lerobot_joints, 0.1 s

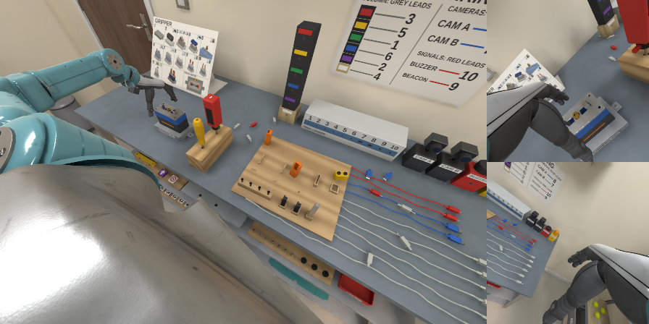R joints 106 93 -63 115 -88 91 -158, 369 -449 405, 0 0 -100, 100 0 0, 96, tips 15 -12 123, 21 106 124, 4 106 125. L joints 119 109 -121 76 99 -46 -26, 312 709 132, 1 1 -100, -98 -21 -1, 96, tips 15 11 123, 24 -104 125, 7 -104 125. Torso joints 380. Base. Head 45 52. Camera 98 53 569, 43 43 -79, 71 -71 0
{"right_j1.pos": 105.6, "right_j2.pos": 93.1, "right_j3.pos": -62.7, "right_j4.pos": 115.1, "right_j5.pos": -88.1, "right_j6.pos": 90.9, "right_j7.pos": -157.6, "right_grip.pos": 100, "right_thumb_x.pos": 15.0, "right_thumb_y.pos": -12.0, "right_thumb_z.pos": 123.1, "right_index_x.pos": 21.2, "right_index_y.pos": 105.6, "right_index_z.pos": 124.2, "right_middle_x.pos": 4.0, "right_middle_y.pos": 106.3, "right_middle_z.pos": 125.3, "left_j1.pos": 119.3, "left_j2.pos": 109.2, "left_j3.pos": -121.2, "left_j4.pos": 75.6, "left_j5.pos": 99.2, "left_j6.pos": -45.6, "left_j7.pos": -26.1, "left_grip.pos": 100, "left_thumb_x.pos": 15.2, "left_thumb_y.pos": 10.8, "left_thumb_z.pos": 123.4, "left_index_x.pos": 23.9, "left_index_y.pos": -104.4, "left_index_z.pos": 124.7, "left_middle_x.pos": 6.7, "left_middle_y.pos": -104.2, "left_middle_z.pos": 125.2, "t1.pos": 379.8, "forward.pos": 0.0, "left.pos": 0.0, "turn_left.pos": 0.0, "pan.pos": 45.0, "tilt.pos": 52.2}

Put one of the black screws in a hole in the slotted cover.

{"right_j1.pos": 105.5, "right_j2.pos": 93.2, "right_j3.pos": -62.8, "right_j4.pos": 115.2, "right_j5.pos": -88.1, "right_j6.pos": 90.8, "right_j7.pos": -157.6, "right_grip.pos": 100, "right_thumb_x.pos": 15.0, "right_thumb_y.pos": -12.0, "right_thumb_z.pos": 123.1, "right_index_x.pos": 21.2, "right_index_y.pos": 105.6, "right_index_z.pos": 124.3, "right_middle_x.pos": 4.0, "right_middle_y.pos": 106.3, "right_middle_z.pos": 125.3, "left_j1.pos": 120.6, "left_j2.pos": 109.7, "left_j3.pos": -116.4, "left_j4.pos": 75.9, "left_j5.pos": 99.4, "left_j6.pos": -52.6, "left_j7.pos": -30.5, "left_grip.pos": 81, "left_thumb_x.pos": 15.2, "left_thumb_y.pos": -1.2, "left_thumb_z.pos": 124.4, "left_index_x.pos": 23.9, "left_index_y.pos": -92.4, "left_index_z.pos": 125.7, "left_middle_x.pos": 6.7, "left_middle_y.pos": -92.2, "left_middle_z.pos": 125.2, "t1.pos": 380.3, "forward.pos": 0.0, "left.pos": 0.0, "turn_left.pos": 0.0, "pan.pos": 45.0, "tilt.pos": 52.2}
